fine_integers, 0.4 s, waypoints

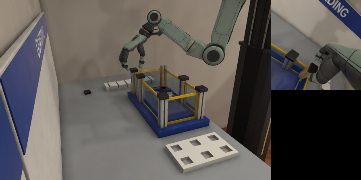R 510 -177 193, 1 0 -100, 100 8 1, 53, tips 19 20 149, 27 92 150, 6 92 150, -16 92 145. Base. Camera 742 873 532, -20 -89 -41, -97 23 -4
51023,-17715,19267,21255,23022,130,5269,1937,2016,14877,2702,9203,14978,550,9186,14957,-1599,9250,14542,0,0,0

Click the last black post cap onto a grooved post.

51060,-17849,21084,21262,23031,130,5249,1935,2029,14878,2702,9184,14976,558,9185,14956,-1595,9193,14536,10,0,3
